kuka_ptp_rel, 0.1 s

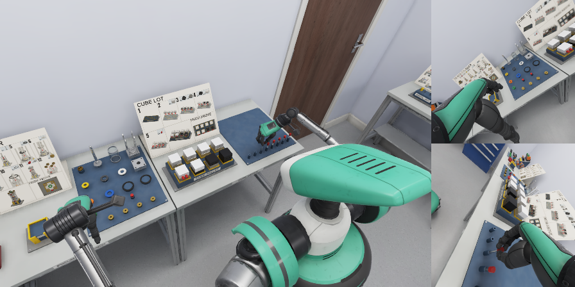R joints 51 54 -35 88 91 -76 -59, 547 -269 85, 12 -3 -99, 26 97 0, 2, tips 15 38 124, 24 53 125, 6 57 125, -9 40 64, -21 39 57. L joints 68 115 -41 96 112 -73 -11, 369 565 332, -1 0 -100, -100 1 1, 96, tips 15 12 123, 21 -106 124, 4 -106 125, -13 -107 122, -28 -104 102. Torso joints 230. Base. Camera -69 468 1017, 57 -39 -72, -52 -85 6

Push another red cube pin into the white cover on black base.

R: PTP_REL {A1 0.34, A2 0.28, A3 0.24, A4 1.32, A5 -0.20, A6 -0.24, A7 0.54}
R: GRIP(0.0)
R: SET_index({index_x 0.0, index_y -1.4, index_z -0.7})
R: SET_little({little_x 0.0, little_y 0.5, little_z -1.0})
